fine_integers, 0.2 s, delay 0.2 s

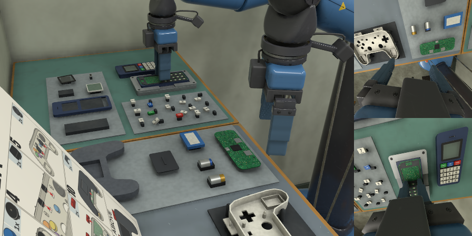R 390 -303 32, 0 0 -100, -37 -93 0, 24. L 495 116 110, 0 0 -100, -71 -71 0, 94. Camera 959 420 448, -56 -65 -51, -76 65 1
38964,-30254,3206,30831,-5992,-33,2359,49459,11597,11018,29021,-12011,-63,9400

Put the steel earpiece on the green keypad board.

42234,-33924,4408,30828,-5989,-6,2359,49424,11618,11033,29022,-12011,-59,9400
